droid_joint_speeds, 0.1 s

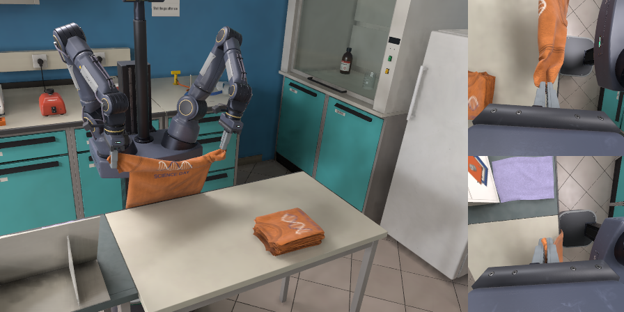R joints -26 11 -17 116 -25 60 -68, 366 -217 239, -1 -8 -100, -100 0 1, 4. L joints 36 9 37 114 -12 59 97, 369 213 245, -1 -27 -96, -100 0 1, 3. Torso joints 575. Base. Camera 1667 -455 898, -79 44 -43, 46 89 6

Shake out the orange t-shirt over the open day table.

[0.15, 0.44, -0.03, -0.32, 0.06, -0.17, -0.12, 0.95, -0.05, 0.57, 0.22, -0.38, -0.61, 0.08, 0.53, 0.98, -0.005, 0.000, 0.000, 0.00]
